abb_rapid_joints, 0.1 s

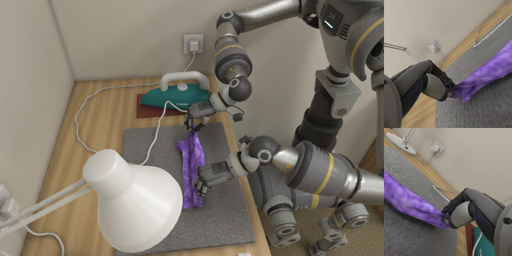R joints 78 6 -100 94 19 -83 97, 560 117 989, 29 1 -96, 95 4 29, 0, tips 12 30 103, 18 39 104, 3 37 105, -11 38 102, -24 40 92. L joints 12 51 -13 112 27 -54 32, 559 330 984, 29 0 -96, -96 -2 -29, 0, tips 13 -27 104, 18 -39 104, 4 -36 104, -11 -38 102, -23 -40 92. Torso joints 308. Camera 642 781 1633, -9 -72 -69, -99 12 1
T_ROB_R: MoveAbsJ [77.6,6.3,-99.6,93.6,18.6,-82.6,96.8], vmax, fine, tool0;
T_ROB_R: g_MoveTo 0.0;
T_ROB_R: Set_thumb [12.5,30.2,103.2];
T_ROB_R: Set_index [18.4,39.0,104.4];
T_ROB_R: Set_middle [2.5,37.1,104.6];
T_ROB_R: Set_ring [-10.6,38.3,102.4];
T_ROB_R: Set_little [-23.6,40.0,91.7];
T_ROB_L: MoveAbsJ [12.1,51.1,-13.0,111.8,27.0,-53.9,32.5], vmax, fine, tool0;
T_ROB_L: g_MoveTo 0.0;
T_ROB_L: Set_thumb [13.1,-27.4,103.9];
T_ROB_L: Set_index [17.8,-38.6,104.3];
T_ROB_L: Set_middle [4.2,-36.3,104.5];
T_ROB_L: Set_ring [-10.8,-38.1,102.4];
T_ROB_L: Set_little [-23.4,-40.1,91.9];
Set_torso [307.9];

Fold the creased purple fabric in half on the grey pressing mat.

T_ROB_R: MoveAbsJ [77.2,6.2,-102.0,96.3,15.0,-85.0,100.3], vmax, fine, tool0;
T_ROB_R: Set_thumb [15.7,51.7,94.0];
T_ROB_R: Set_index [16.0,25.4,97.2];
T_ROB_R: Set_middle [4.5,31.5,101.4];
T_ROB_R: Set_little [-23.5,39.9,91.7];
T_ROB_L: MoveAbsJ [6.1,51.1,-9.9,114.4,23.0,-49.8,34.5], vmax, fine, tool0;
T_ROB_L: Set_thumb [15.0,-50.8,94.0];
T_ROB_L: Set_index [15.5,-24.9,97.0];
T_ROB_L: Set_middle [4.5,-31.6,101.1];
T_ROB_L: Set_ring [-10.8,-38.0,102.4];
T_ROB_L: Set_little [-23.3,-40.6,91.8];
